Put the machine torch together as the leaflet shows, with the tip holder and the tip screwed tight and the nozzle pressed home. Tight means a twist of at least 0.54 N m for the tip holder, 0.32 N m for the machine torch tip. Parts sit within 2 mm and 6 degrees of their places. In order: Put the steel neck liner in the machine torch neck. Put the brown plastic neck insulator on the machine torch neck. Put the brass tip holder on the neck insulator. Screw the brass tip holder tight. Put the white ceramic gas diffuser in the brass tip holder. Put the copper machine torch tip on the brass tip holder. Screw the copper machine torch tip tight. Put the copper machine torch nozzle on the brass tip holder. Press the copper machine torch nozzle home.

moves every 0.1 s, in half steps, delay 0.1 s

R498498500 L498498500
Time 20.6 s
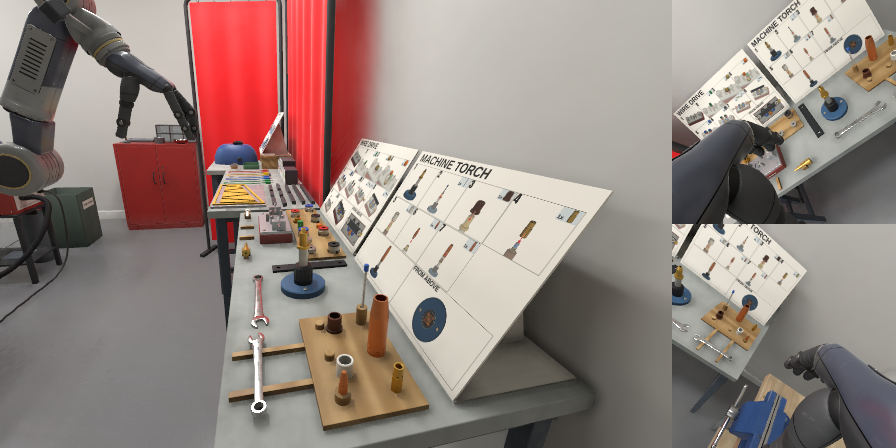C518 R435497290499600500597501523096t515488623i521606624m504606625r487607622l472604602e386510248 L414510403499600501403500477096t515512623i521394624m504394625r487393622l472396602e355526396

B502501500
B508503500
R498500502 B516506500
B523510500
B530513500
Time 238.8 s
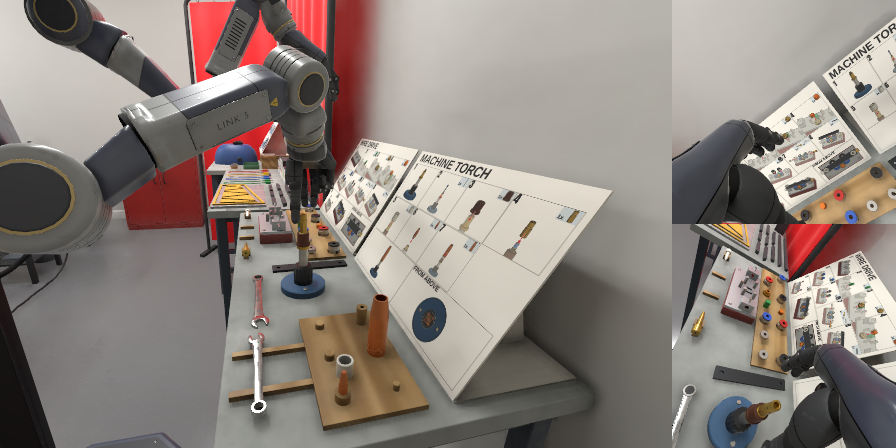C518 R484540391499600500515500599086t515498626i524598626m506600625r490540565l478539559e432521319 L483487452499600501402499478096t515512623i521394624m504394625r487393622l472396602e424504445

R498504500t500496498i500499499m500496500l500500501
R498506500t500501499i500498499
R498506498t500504500i500497500m500495500
R498506498t500505500i500495500m500495500
R498506498t500505500i500495500m500495500
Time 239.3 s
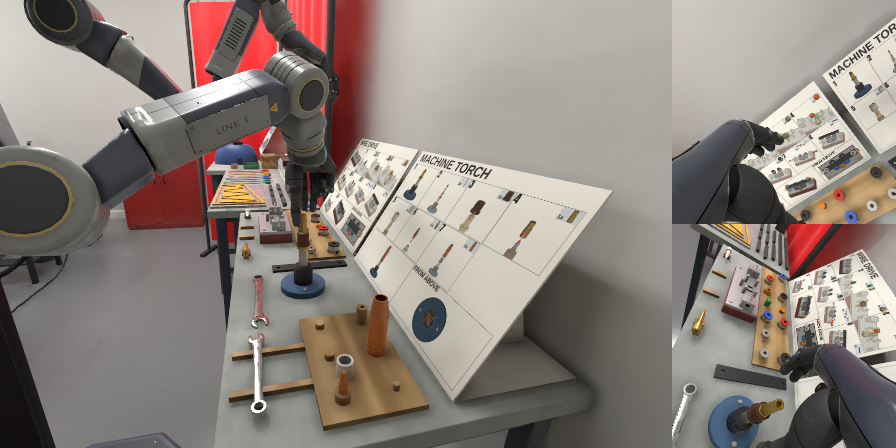C518 R484542391499600500515500599078t515501624i524594625m506593626r490540566l479539559e431521319 L483487452499600501402499478096t515512623i521394624m504394625r487393622l472396602e424504445

R498506498t500505500i500496500m500495500
R498506498t499505500i500495500m500495500
R498506498t500502500i500499500m500499500
R498506498t500514499i500493500m500494499r500500498l500500499
R498506498t500504500i500496500m500495500r499500500l501500500
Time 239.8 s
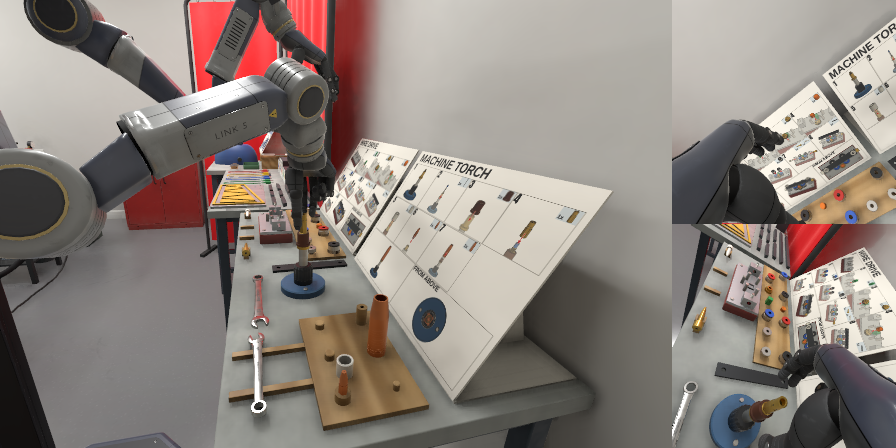C518 R485544391499600500514500599063t515508624i523586625m506585626r490540566l479539559e430522319 L483487452499600501402499478096t515512623i521394624m504394625r487393622l472396602e424504445

R498506498t500504500i500495500m501495500l500500501
R498506500t500501500i500499500m500499500r500500501l500500501
R498506500t501514499i500494500m500495499r500500499l500500499
R498504500t500503500i500495500m500495500r501500500l501500500
R498502498t500503500i500495500
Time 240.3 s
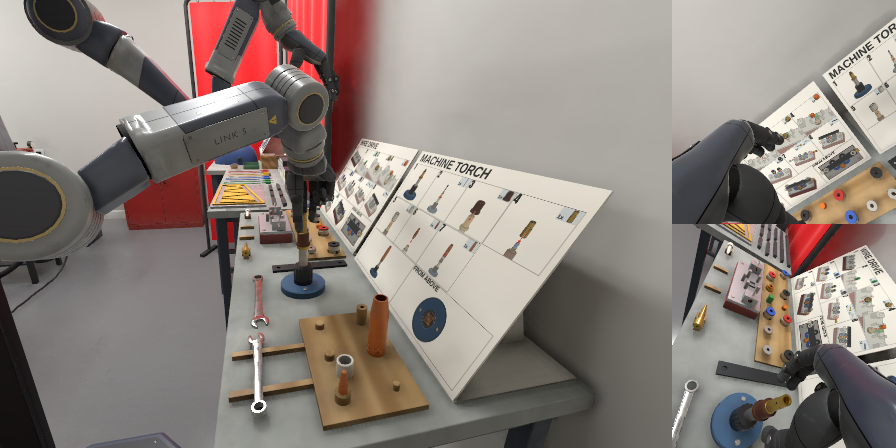C518 R485546391499600500515500599046t515518624i523580626m506579625r490540566l479539560e430523319 L483487452499600501402499478096t515512623i521394624m504394625r487393622l472396602e424504445

R498502498t499500501i500495500m500496501
R500502498t500503500i500495500m500495500
R498502498t500503500i500495500m500495500r499500500
R498500500t501511498i500494499m500494498r499500498l500500498
R498500500t499500500i500499500m500499500r500500499l500500499
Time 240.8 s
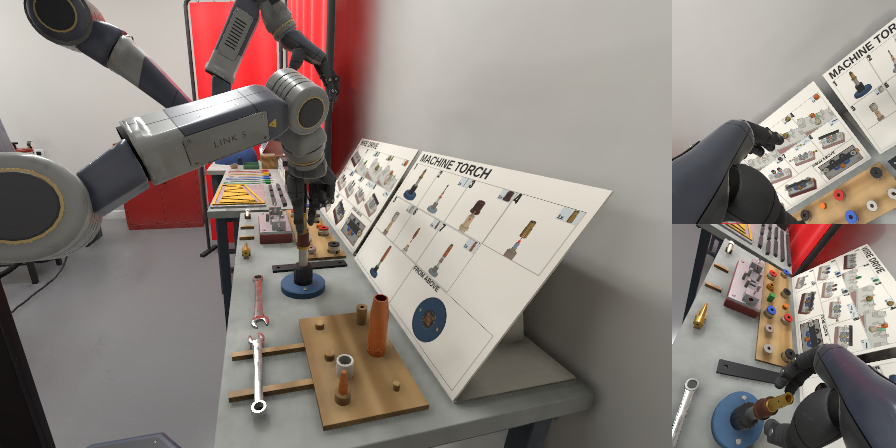C518 R485547391499600500515500599033t515523624i523571626m506571625r490540566l479539560e429523319 L483487452499600501402499478096t515512623i521394624m504394625r487393622l472396602e424504445

Rt500503500i500498500m500498500
R498500498t501514496i499491498m500492498r500501499l500500499
Rt500499500i500499500m500500501r500500501l500500501
Rt499496501i500501501m500501501
Rt499492502i501503501
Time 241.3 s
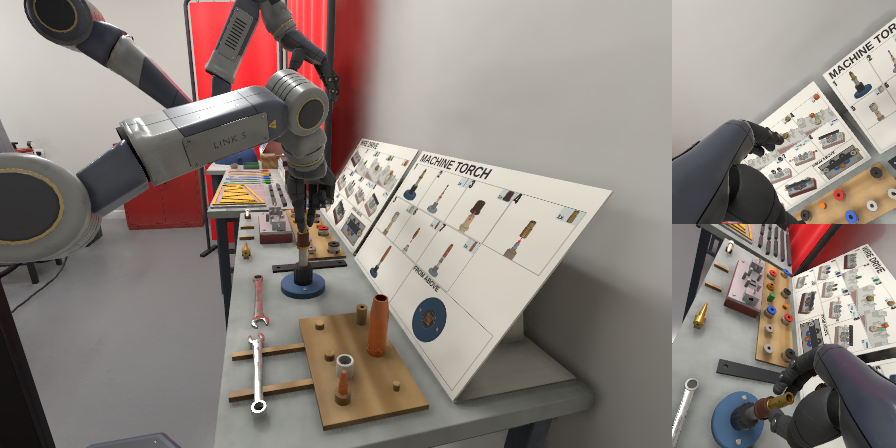C518 R485547391499600500515500599014t516535622i523563624m506564624r490540565l479539558e429523319 L483487452499600501402499478096t515512623i521394624m504394625r487393622l472396602e424504445

hold
hold
Rt500505500i500495500m500495500
hold
Ri500495500m500495500
Rt500504500i500495500m500495500
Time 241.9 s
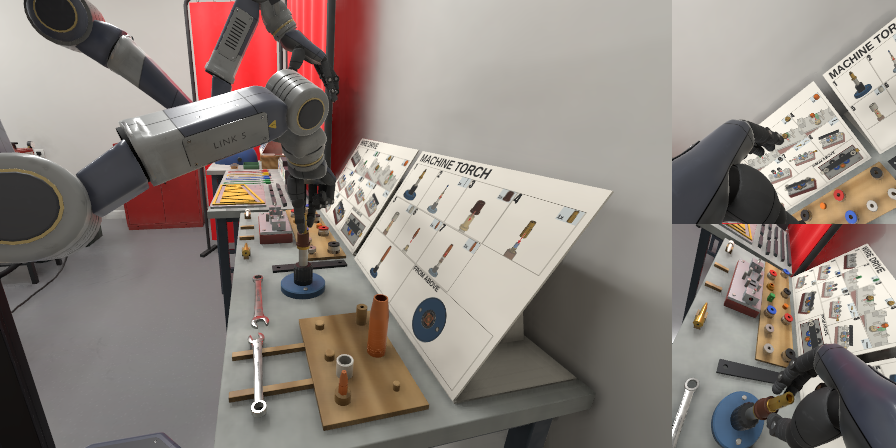C518 R485547391499600500515500599018t515530624i524563625m506564625r490540566l479539560e429523319 L483487452499600501402499478096t515512623i521394624m504394625r487393622l472396602e424504445

Ri500495500m500495500
Rt500504500i500495500m500495500
Rt500504500i500500499m500499499
Rt500504500m500500499
Rt501509497i498493498m500494497r500500499l500500499
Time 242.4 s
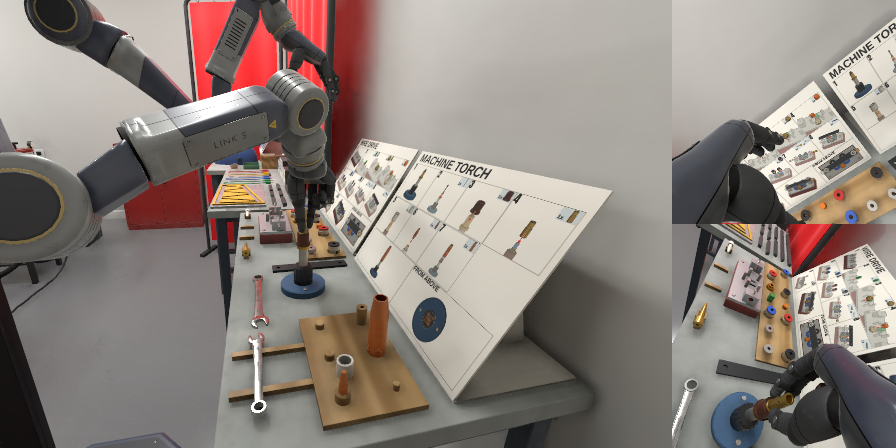C518 R485547391499600500515500599009t515535624i524558626m506559626r490540566l479539560e429523319 L483487452499600501402499478096t515512623i521394624m504394625r487393622l472396602e424504445

Rt503524490i497484495m499486494r500500497l500500498
Rt505535480i496477491m498479489l501500497
Rt505536479i495478490r500500497
Ri497477489r500500497l501501497
Rt502535480m497480489r500500497
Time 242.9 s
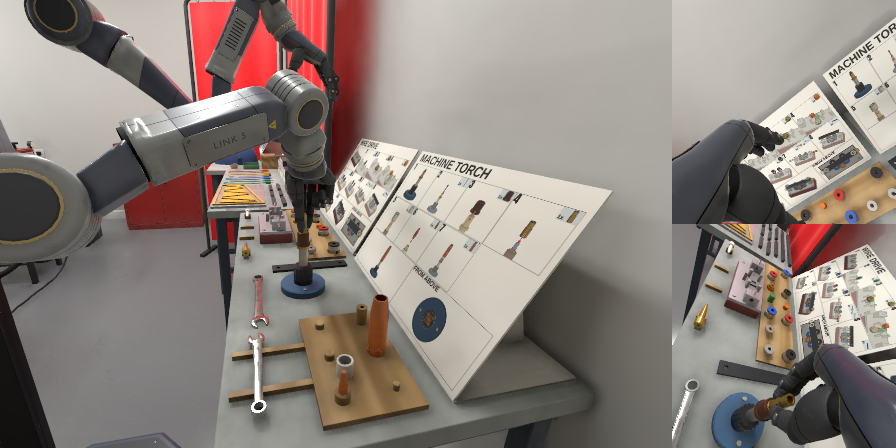C518 R485547391499600500514500599004t517538624i521557625m508557625r490540563l479539557e429523319 L483487452499600501402499478096t515512623i521394624m504394625r487393622l472396602e424504445

Rt501535480i494483492m496479488r500500497l500500498
Rt501532483i494487494m497480489r500500497l500500498
Rt502534481i496495498m497477487l500500498
Rm498476486r499501498l500501498
Rt503534481i497493497m499474486
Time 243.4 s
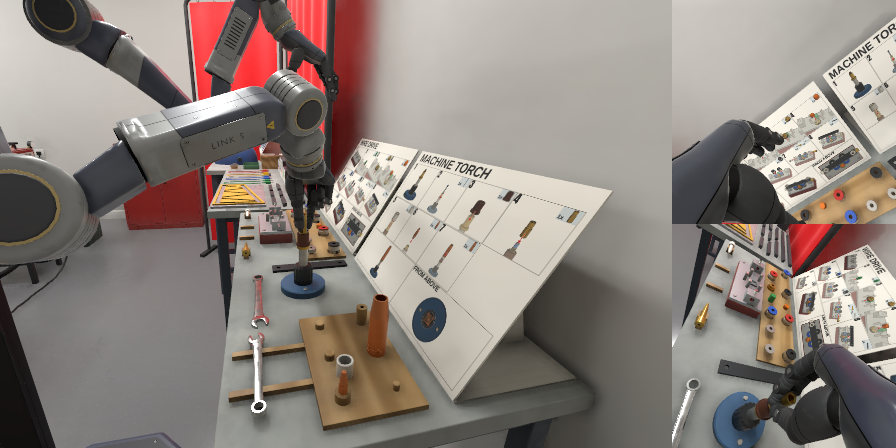C518 R484547391499600500514500599000t517540623i523547622m505559626r491540558l479540553e429523319 L482487452499600501402500478096t515512623i521394624m504394625r487393622l472396602e424504445

Rm498473485l500501499
Rt502533481i499496498m498472484r500501499l500501499
hold
hold
Rt501533481m498472483r500502499
Ri499498499
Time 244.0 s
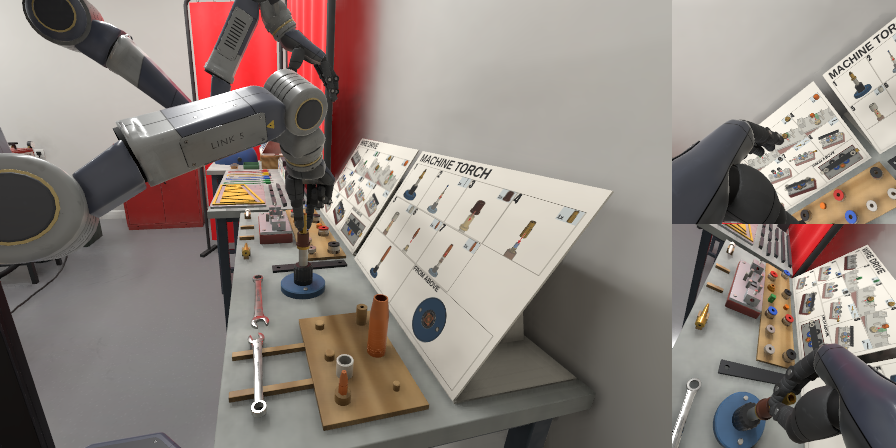C518 R484547391499600500514500599000t517541623i523546622m506560626r490542556l478541551e429523318 L482487452499600501402499478096t515512623i521394624m504394625r487393622l472396602e424504445

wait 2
R502500502500504500500
R502500502500508500500t500533481m498471482
R504500502498512498500i499499500
R504500502498512498500
R504500502500512500500
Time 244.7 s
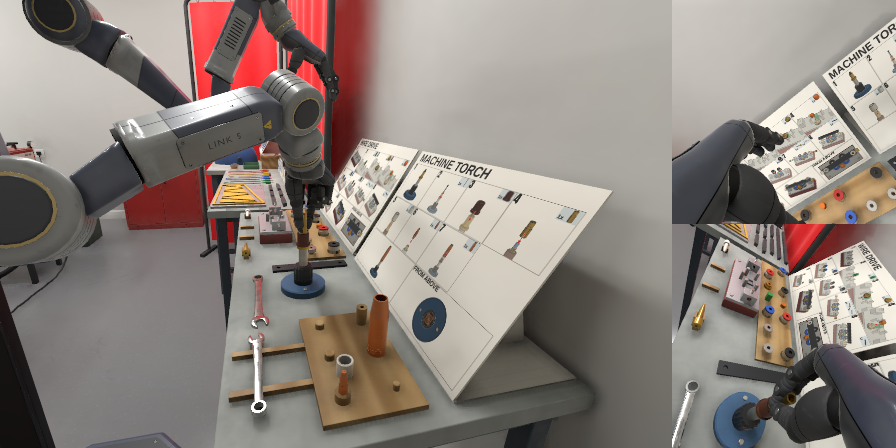C518 R484547391499600500519500598000t517541623i522545622m506560626r490543556l478541551e428524319 L482487452499600501402500478096t515512623i521394624m504394625r487393622l472396602e424504445

R504500502500512500500
R504500502500512498500t500533480i500501500
R504500502500512498500
hold
Ri501504502m498470481
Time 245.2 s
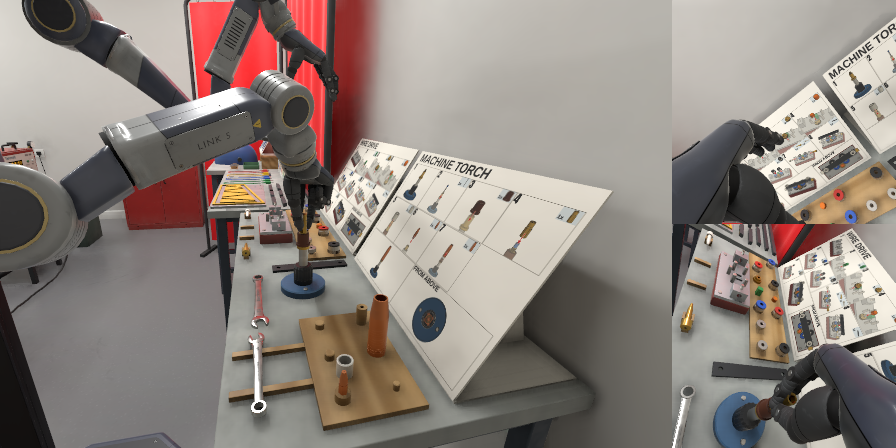C518 R484547391499600500528500596000t515541623i522544621m506560626r490543556l478541551e425525319 L482487452499600501402500478096t515512623i521394624m504394625r487393622l472396602e424504445

hold
hold
R504500502498506500500
R504500502498510500500t500533481i501505502m499470480
R504500502500512500500
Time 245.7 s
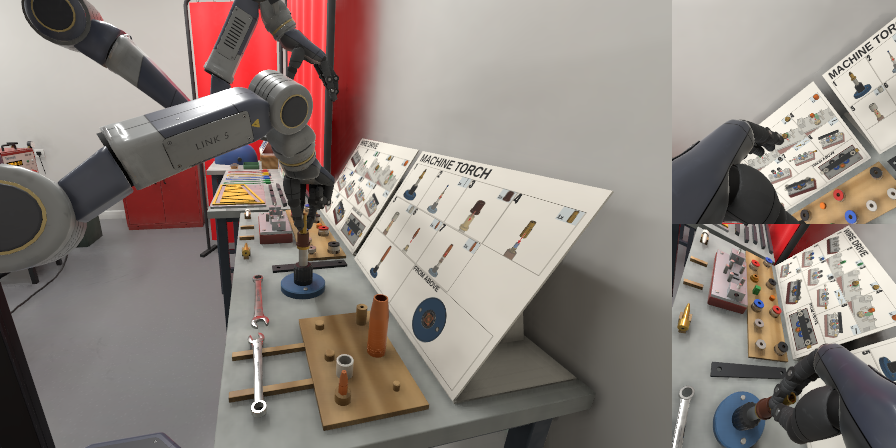C518 R484547391499600500529500596000t516541622i522545622m505560626r490543556l478541551e425525319 L482487452499600501402500478096t515512623i521394624m504394625r487393622l472396602e424504445

R504500502500512500500
R506500501500512500500
R506500501498512500500
R506500499498512498500
R506498501500512498500
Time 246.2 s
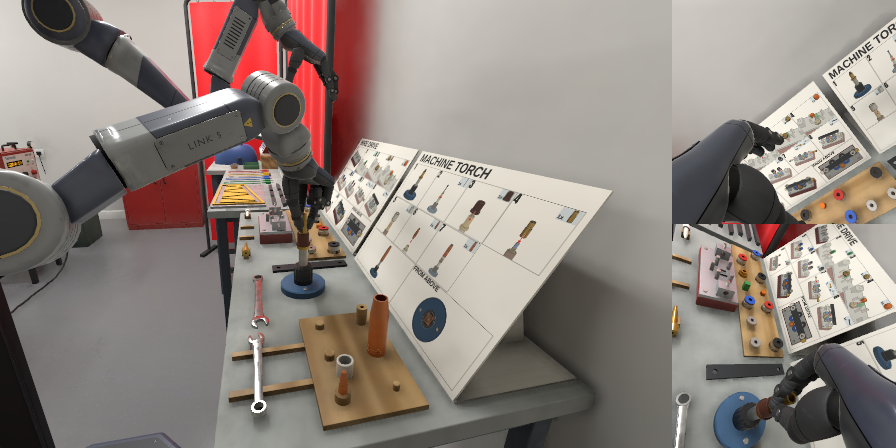C518 R484547391499600500539500592000t514541622i522544621m505560626r490543556l478541551e423526319 L482487452499600501402500478096t515512623i521394624m504394625r487393622l472396602e424504445

hold
hold
R506498501498506500500
R506498501498512500500
R506498501498512498500
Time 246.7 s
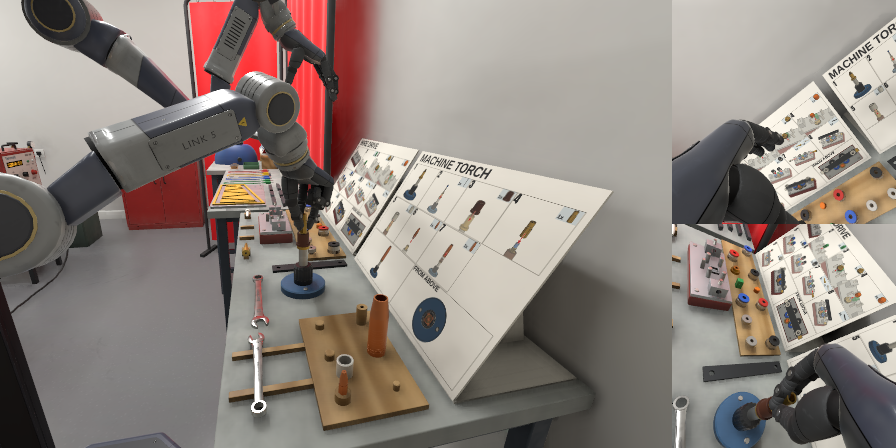C518 R484547391499600501545500589000t514541622i522544621m505560626r490543556l478541551e422527320 L482487452499600501402500478096t515512623i521394624m504394625r487393622l472396602e424504445

R506498501498512498500
R506498499500512500500t501533481i501507503m499469479
R506498499500512500500
R506498499498512500500
R508498499498512498500
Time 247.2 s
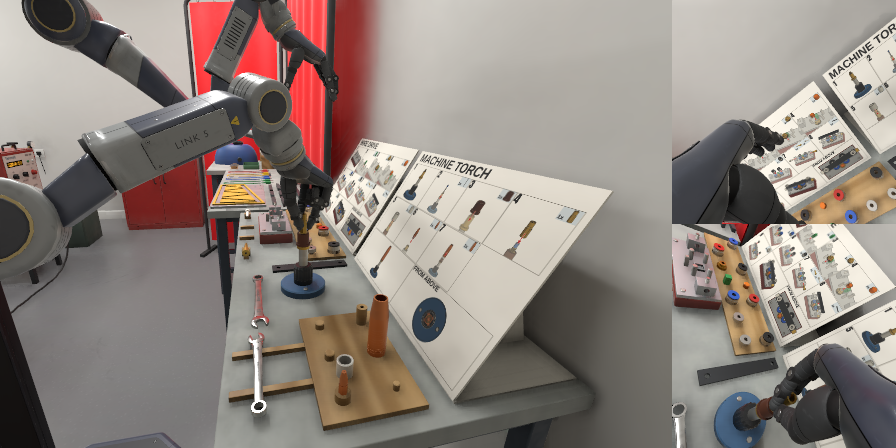C518 R484547391499600501553500585000t512541622i521543621m505561626r490543556l478541551e420528320 L482487452499600501402500478096t515512623i521394624m504394625r487393622l472396602e424504445

hold
Rt503533481m499468478
hold
hold
R508498499498508500500
R508498499498512500500
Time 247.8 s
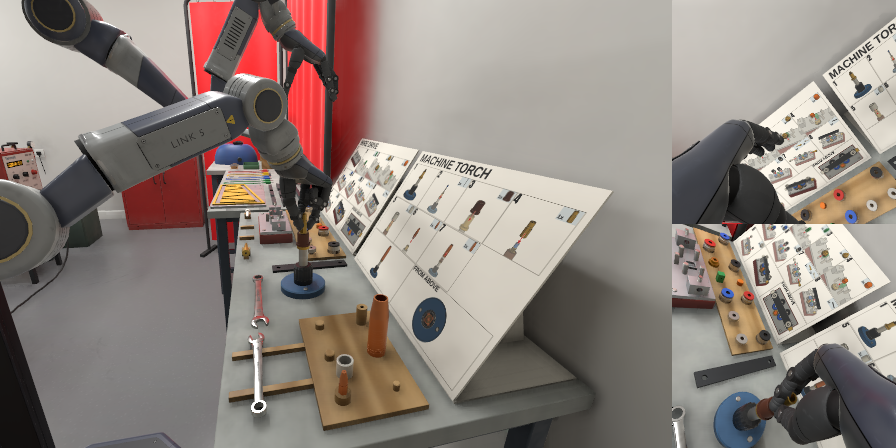C518 R484547391499600501557500582000t512541622i521543621m505561626r490543556l478541551e419528320 L482487452499600501402500478096t515512623i521394624m504394625r487393622l472396602e424504445

R508498499500512500500
R508498497500512500500
R508498497498512498500
R510500499498512498500t505533481
R510500497498514500500
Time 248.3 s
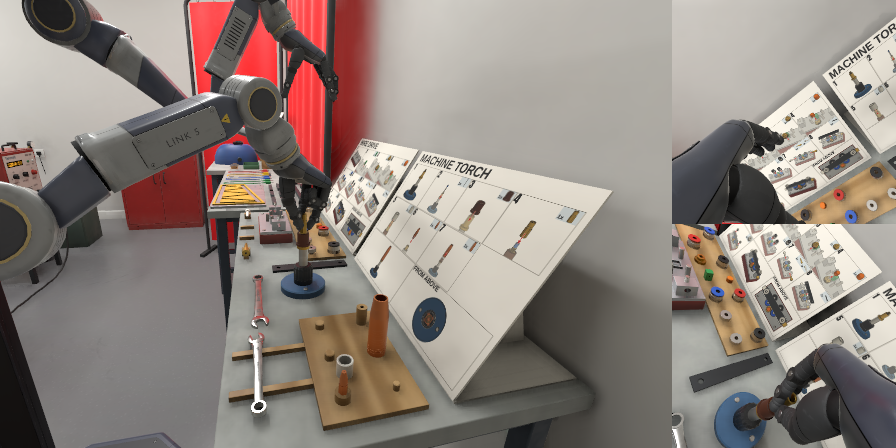C518 R484547391499600501565500576000t511541622i521542620m506561626r490543556l478541551e418529321 L482487452499600501402500478096t515512623i521394624m504394625r487393622l472396602e424504445

R510500497498512500500i502509504m498466476
R510500497498508500500t506534481m498467477
hold
hold
R510500497498506500500
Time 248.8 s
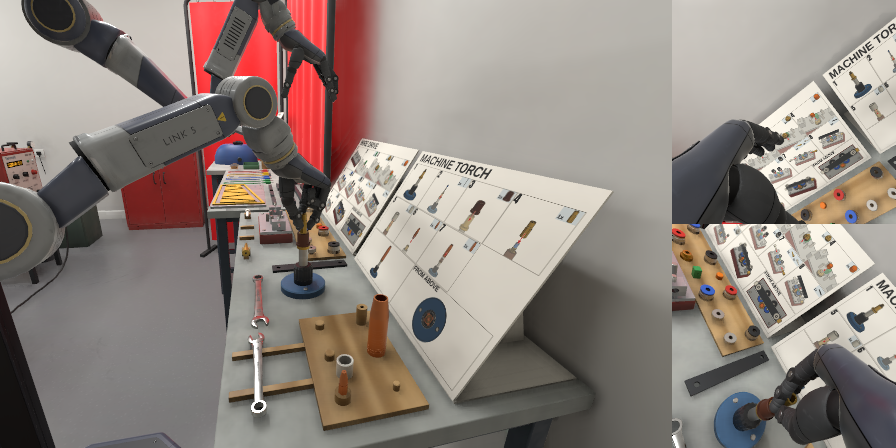C518 R484547392499600501570500572000t510541622i521541620m506561626r490543556l478541551e417529321 L482487452499600501402500478096t515512623i521394624m504394625r487393622l472396602e424504445

R510500497498512500500t507534480i502510505e508496497
R510500497498512498500
R507498495498512498500
R507498495498514500500t508535480
R507500495500514500500
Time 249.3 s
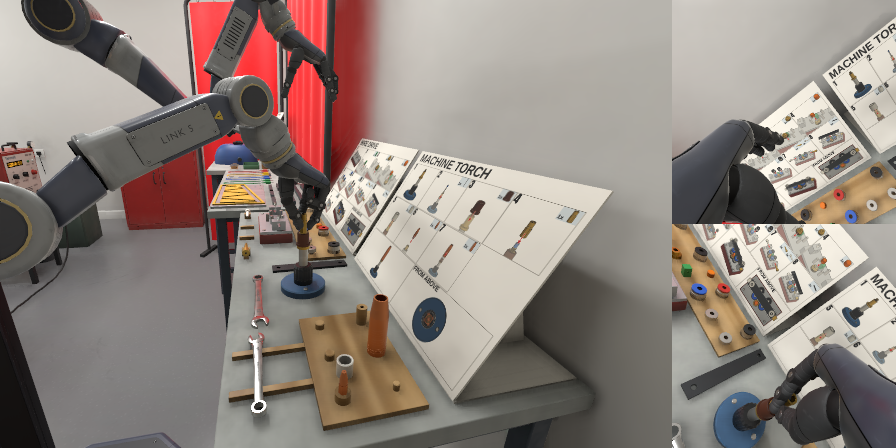C518 R484547392499600501575500567000t510541622i521541620m507561626r490543556l478541551e417529321 L482487452499600501402500478096t515512623i521394624m504394625r487393622l472396602e424504445

R507500495500512500500
R507500495498512500500t510535479m497466476
hold
Rt511535480m497467478
hold
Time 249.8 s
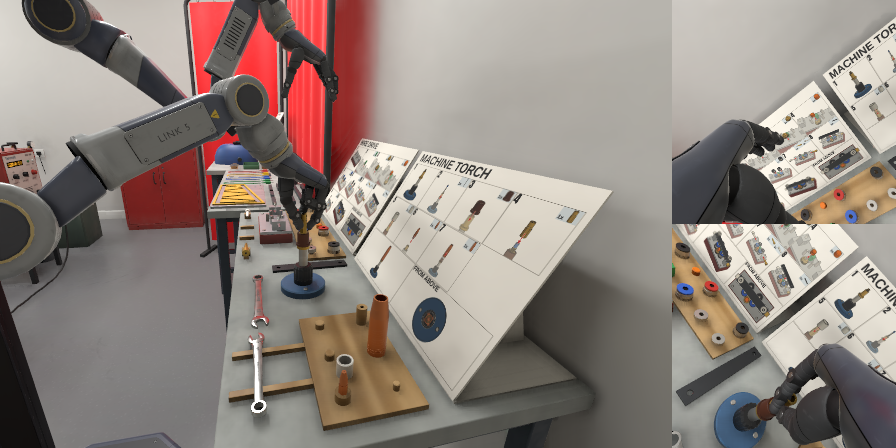C518 R484547392499600501580500560000t509541622i521541620m507561626r490543556l478541551e416529322 L482487452499600501402500478096t515512623i521394624m504394625r487393622l472396602e424504445

hold
R500500498500500500500
Rt512535479
hold
hold
R498498498500500500500
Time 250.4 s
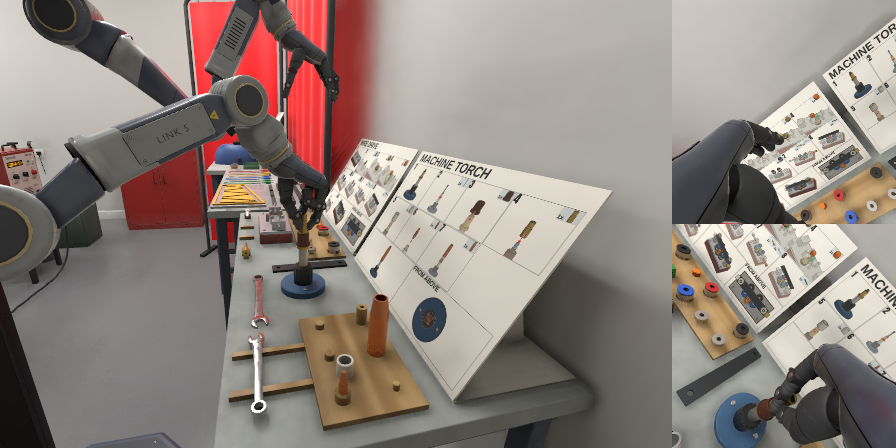C518 R484547392499600502580499560000t509541622i521541620m507561627r490543556l478541551e416529322 L483487452499600501402499478096t515512623i521394624m504394625r487393622l472396602e424504445

Rt513535479m498468479
hold
Ri502509504m498466477
R500500502t513534480i502506503m499466477
Rt512533480
R498498500500500500500i502507503
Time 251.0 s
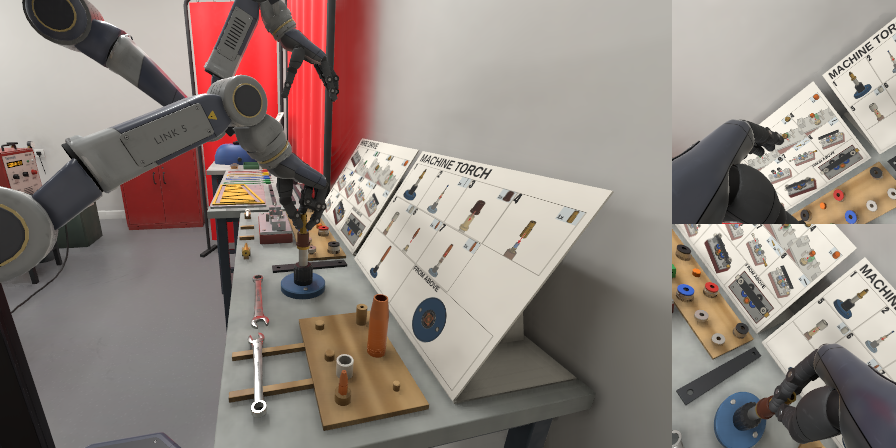C518 R484547391499600502580499560000t511543622i521542621m505561626r490543556l478541551e415530322 L482487452499600501402500478096t515512623i521394624m504394625r487393622l472396602e424504445

Rt511533479i503508503
hold
Rt510532479
Ri503508504
Rt508530480i503508504
Rt504518490i504506503m500477488
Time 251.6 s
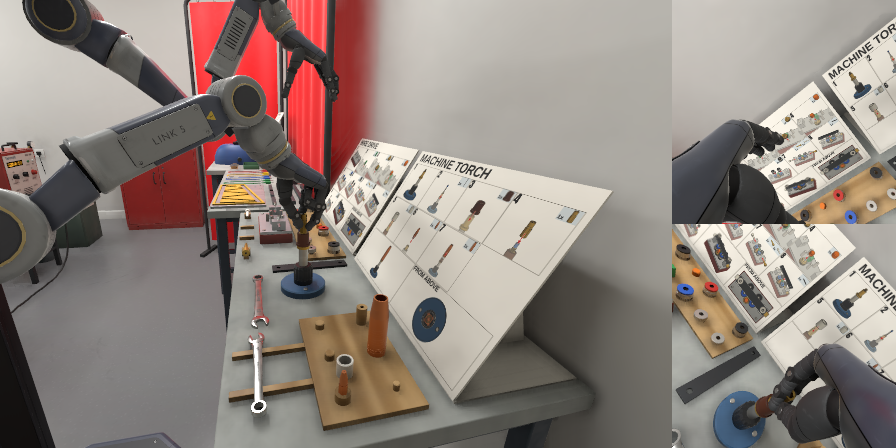C518 R484547391500600503580499560000t513544621i522543621m505560626r490543556l478541551e415530322 L483487452499600501402499478096t515512623i521394624m504394625r487393622l472396602e424504445

Rt498500498i503503501m500496499
Rt496495500i503504501m501508503
Rt496493500i503505500m500517506
Rt497492500i503506500m500517505
Rt500491501i503510502m500514503r500499501l500499501
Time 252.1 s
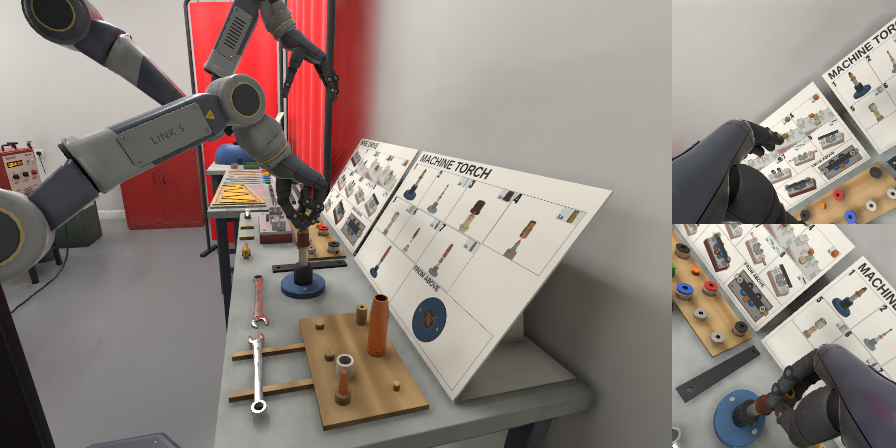C518 R483547390499600502580499560000t511541620i525545622m505555624r490543556l478541551e415530322 L482487452499600501402500478096t515512623i521394624m504394625r487393622l472396602e424504445

R499500508t502485502i501521504m501519501r500499502l501498503
Rt503487503i500526505m502514499r500498506l501498505
Ri498521502m501503499r500499504
Rt502496501i499508501m501495499
Rt502499501i500500501m500494500r500498503l500500502
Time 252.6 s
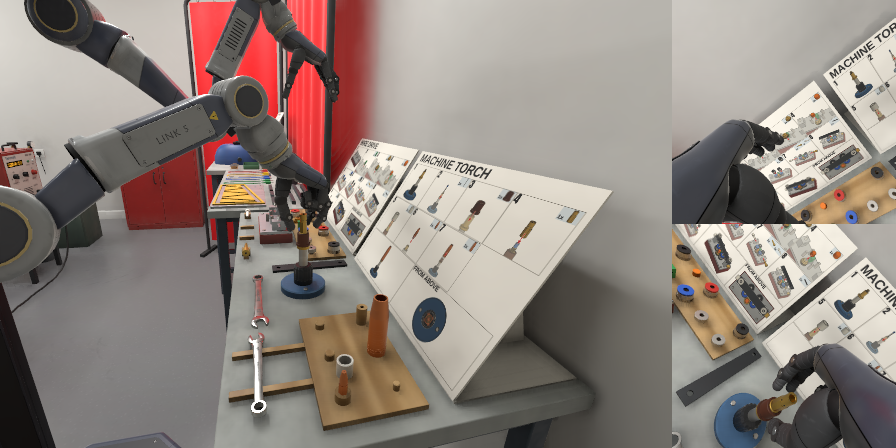C518 R484547392499600502580499560035t513524623i525571625m506576626r490541561l479539556e415530322 L483487453499600501403499478096t515512623i521394624m504394625r487393622l472396602e424504445

hold
Ri499498500r500499503l500500502
Rl500500502
Rt501501501i499499500
R500496500t501499501i500501500m500501500r500501501
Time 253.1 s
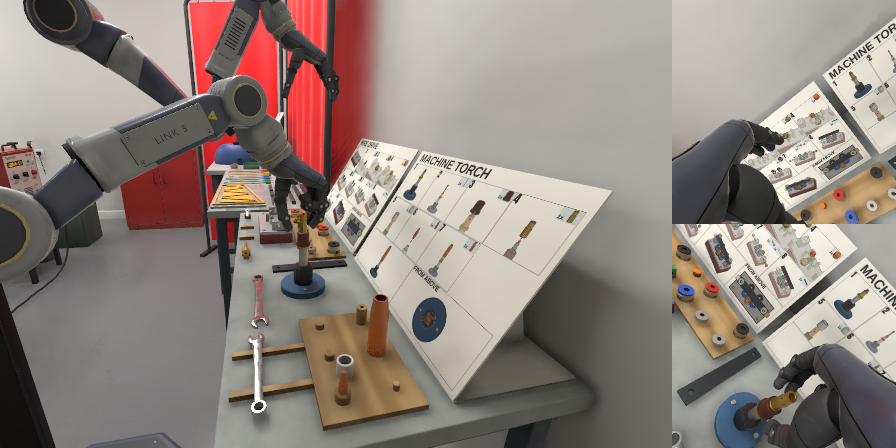C518 R483547391499600502580499560033t514523624i524571626m506571626r490539564l478539558e415530322 L483487452499600501402499478096t515512623i521394624m504394625r487393622l472396602e424504445

R506492499498502500500r500501501
R508484499496504500500t500497500i500503500m500503500
R504474500
R500468498t500496500i500504500m500504500
R498466498
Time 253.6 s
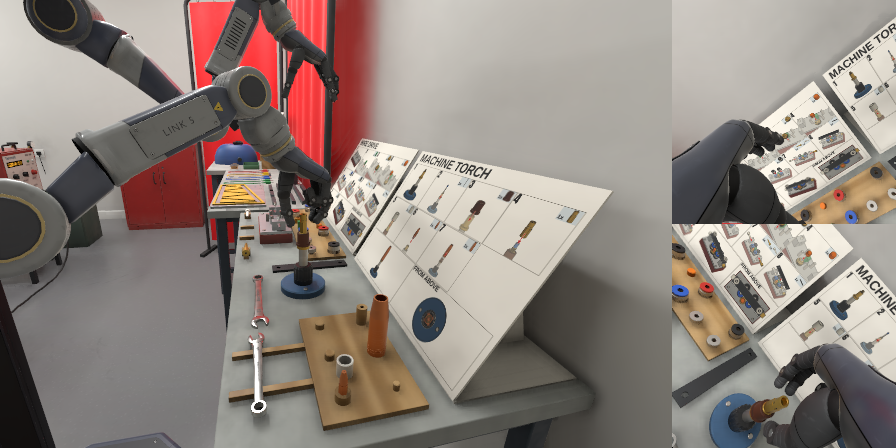C518 R485544392499600500581501559037t515521625i524573626m506573626r490540566l478539559e419528322 L483487452499600501402499478096t515512623i521394624m504394625r487393622l472396602e424504445

R498470498t500496500i500504500m500504500
R496476500
R496484500
R498492498
hold
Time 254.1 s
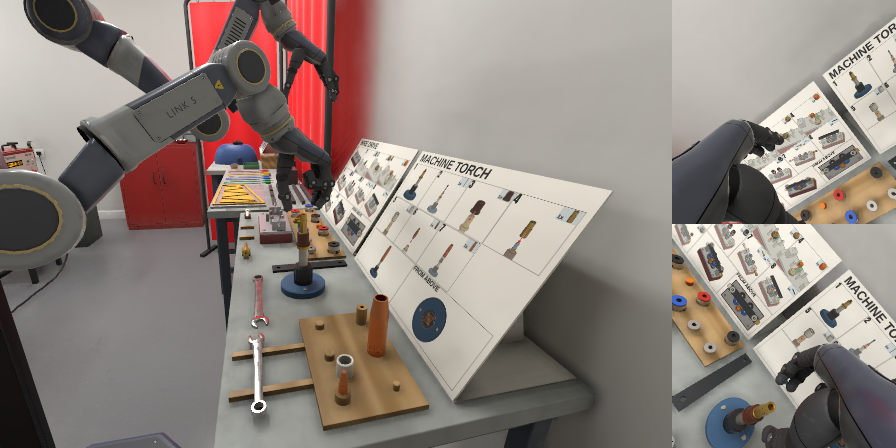C518 R485537392499600500581500559047t515516625i524578626m506578626r490540566l478539559e422527323 L483487452499600501402499478096t515512623i521394624m504394625r487393622l472396602e424504445

hold
hold
Li499500500m500504500
Li498500500m500524497r500516501l500505502
Li496500500m501550480r500543492l502529507
Li495500500m502554456r502562465l506557491
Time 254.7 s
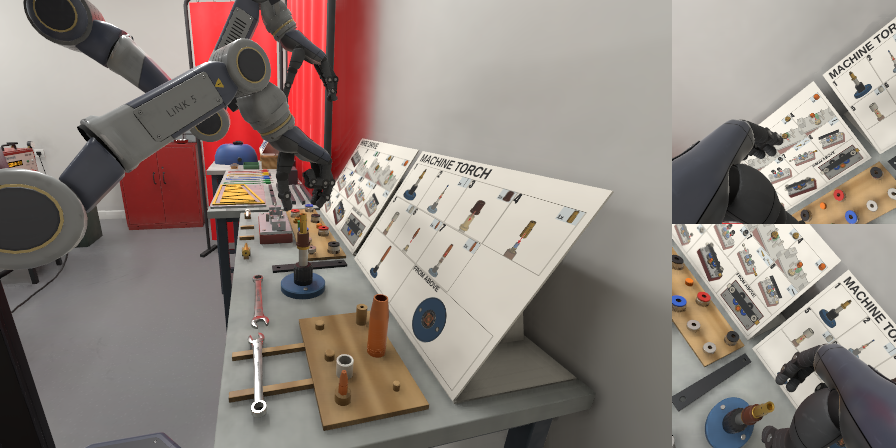C518 R485537391499600500581500559047t515516625i524578626m506578626r490540566l478539559e423527323 L483487452499600501402499478094t515512623i520394624m504411624r487404623l472400604e424504445

Lm502533457r503547448l507557463
Lm501511475l504531455
Lm500502493r501503481l501507468
Lm500501495l500500490
Lt500498501i500499500r500499496l501500496
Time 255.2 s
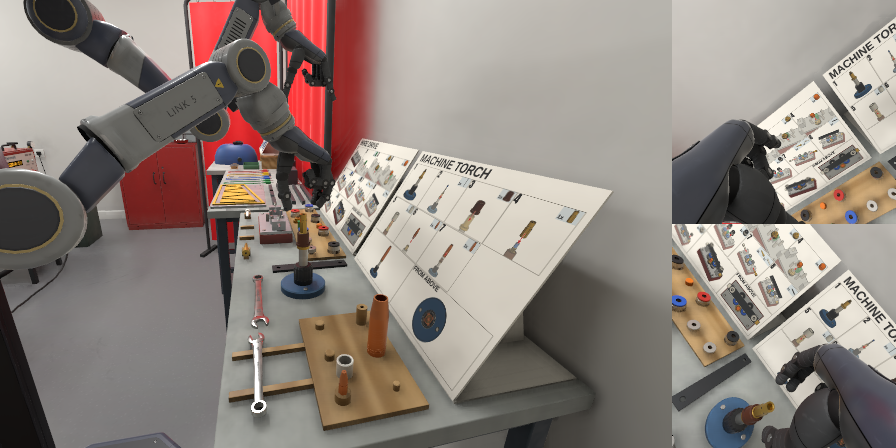C518 R485537391499600500581500559047t515516625i524578626m506578626r490540566l478539559e423527323 L483487452499600501403499478071t515512623i515396624m506456578r490461570l478461562e424504445

R500498496500498500500 L496500497
R501498490 L495500495i500501501l500499498
R506498479500494500500 L495502489t500494502i500506502r500500499
R506496469500490500500 L494504483t500497501i500502501e494506503
R511496458500488500500 L493508477t500494501i500504501e490508515
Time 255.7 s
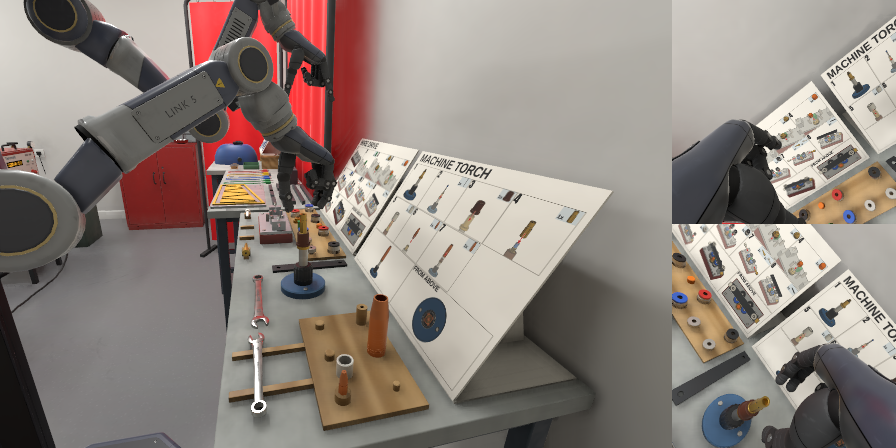C518 R486537388499600500579501562047t515516625i524578626m506578626r490540566l478539559e422527322 L482488451499600501402499478065t515508624i515400625m506456574r490460566l479461560e424504444

R512498452500488500500 L491512473t500500499i500499500e486510520
R514498448500486500500 L488516467t500494501i500505501r500500499l500500499e485512512
R513498444500482500500 L488516463t500501500i500497499r500499500l501500500e486514502
R515498438500482500500 L487518459t500496501i499500500e488514497
R516498434500482500500 L486520453t500484501i500510501m500500497r500500498l500500498e490514497
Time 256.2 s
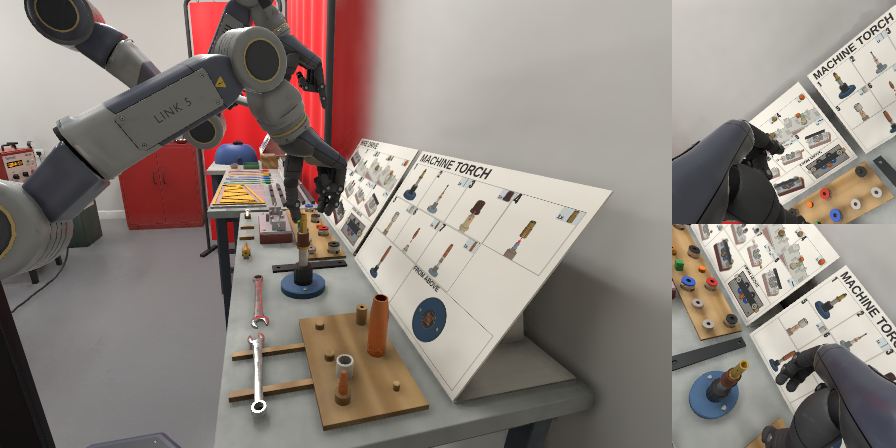C518 R490536375499600500569501572047t515516625i524578626m506578626r490540566l478539559e421527317 L480492442499600501403500478058t515504625i515405627m506456574r490460566l479461559e420507447

R516500434500480500500 L486520451t500499499i500498498m501500500r500501500l500501500e489514493
R517500436500480500500 L486520451t500502498i500496498m500500501l500500501e491514489
R517500440500482500500 L484522448i500495498r500500501l500500501e490514487
R517498442500482500500 L481526444t500494500i500506501m500500499r500499499e488516487
R518500446500484500500 L481526442t500499500i500501500m500500501r500499500
